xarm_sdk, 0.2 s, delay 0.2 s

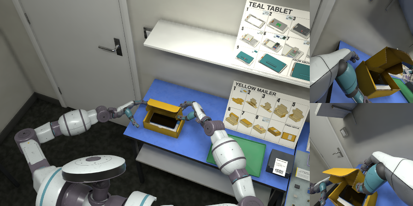R 791 -166 948, -2 84 -55, 98 13 17, 35, tips 21 30 153, 30 86 154, 6 85 154. L 773 63 848, -6 -94 -34, -100 6 0, 119, tips 22 28 143, 30 -144 145, 6 -144 146. Base. Camera -277 -493 2487, 56 25 -79, 34 -94 -6
right.set_servo_cartesian([790.9, -166.2, 948.3, 162.6, -54.9, 112.2])
right.set_gripper_position(246)
right.move_thumb(21.4, 30.5, 153.2)
right.move_index(30.2, 85.7, 154.2)
right.move_middle(6.2, 85.0, 154.2)
left.set_servo_cartesian([772.8, 63.0, 847.7, -180.0, -69.9, -93.6])
left.set_gripper_position(850)
left.move_thumb(21.9, 27.6, 143.2)
left.move_index(30.0, -143.9, 144.8)
left.move_middle(6.1, -144.3, 146.1)
base.move(0.0, 0.0, 0.0)

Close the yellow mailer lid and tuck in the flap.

right.set_servo_cartesian([791.0, -165.8, 948.2, 162.6, -54.9, 112.1])
right.set_gripper_position(239)
right.move_thumb(21.4, 31.4, 153.2)
right.move_index(30.1, 85.5, 154.2)
right.move_middle(6.2, 84.8, 154.6)
left.set_servo_cartesian([775.7, 86.7, 855.6, -180.1, -70.0, -93.5])
left.move_thumb(21.1, 28.2, 142.7)
left.move_index(30.1, -143.8, 144.3)
left.move_middle(6.1, -144.3, 146.2)
base.move(0.0, -0.1, 0.0)
